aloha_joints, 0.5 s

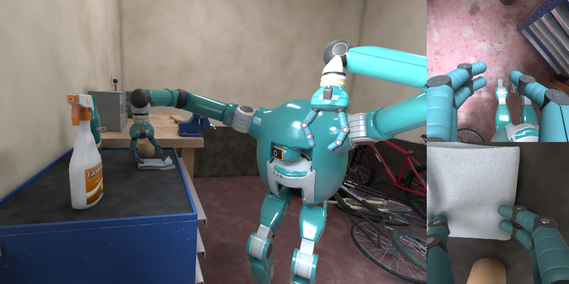R joints 105 103 -71 93 105 -91 52, 484 -472 17, -4 3 -100, 81 -59 -4, 70, tips 0 -79 144, 12 8 145, -12 8 145. L joints 140 73 -67 117 -69 101 -13, 441 143 170, 21 -1 -98, -4 -100 0, 30, tips 0 24 145, 12 -23 147, -12 -23 147. Torso joints 317. Camera 1120 220 289, -84 -50 -20, -52 85 5
[2.445, 1.272, -1.174, 2.049, -1.208, 1.755, -0.232, 0.24, 0.000, 0.024, 0.145, 0.012, -0.023, 0.147, -0.012, -0.023, 0.147, 1.830, 1.804, -1.235, 1.628, 1.839, -1.588, 0.916, 0.56, 0.000, -0.079, 0.144, 0.012, 0.008, 0.145, -0.012, 0.008, 0.145, 0.317]

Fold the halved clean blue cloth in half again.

[2.445, 1.272, -1.174, 2.048, -1.208, 1.755, -0.232, 0.24, 0.000, 0.024, 0.146, 0.012, -0.023, 0.147, -0.012, -0.023, 0.147, 1.871, 1.809, -1.191, 1.620, 1.848, -1.674, 0.928, 0.61, 0.000, -0.082, 0.143, 0.012, 0.012, 0.146, -0.012, 0.012, 0.146, 0.317]
